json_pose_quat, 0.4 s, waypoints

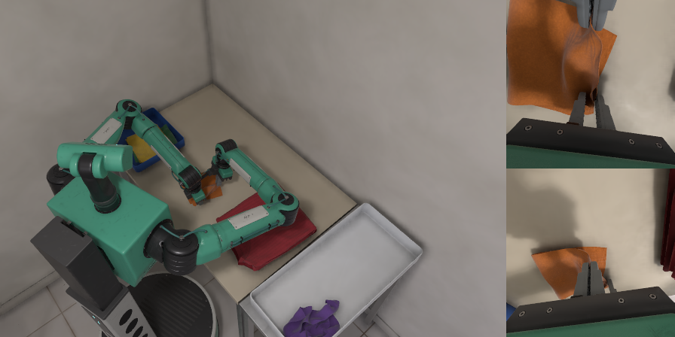R 530 -43 59, -19 14 -97, -50 -86 -2, 2. L 430 -7 16, 14 0 -99, -46 -88 -7, 17. Base. Camera -300 -748 1543, 52 33 -79, 53 -85 0
{"right": {"position": [0.530, -0.043, 0.059], "rotation": [0.042, -0.959, 0.257, 0.112], "gripper": 0.002}, "left": {"position": [0.430, -0.007, 0.016], "rotation": [0.019, -0.968, 0.239, -0.067], "gripper": 0.017}, "base": [0.000, 0.000, 0.000]}

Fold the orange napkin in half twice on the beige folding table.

{"right": {"gripper": 0.000}, "left": {"position": [0.431, -0.006, 0.015], "rotation": [0.011, -0.969, 0.239, -0.063], "gripper": 0.013}}
